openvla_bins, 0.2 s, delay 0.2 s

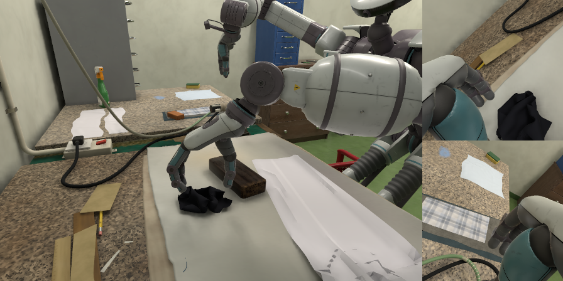R 58 -296 1183, 2 93 37, -7 -37 93, 52, tips 22 21 153, 30 94 154, 6 94 154. L -12 93 633, 1 94 35, 100 -2 2, 84, tips 22 -8 153, 30 -113 154, 6 -111 154. Camera 402, -2 -93 -37

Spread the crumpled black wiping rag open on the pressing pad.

128 128 128 128 128 128 113 128 128 128 128 128 128 128 128 128 127 139 134 128 131 129 152 128 128 128 128 130 128 128 129 128
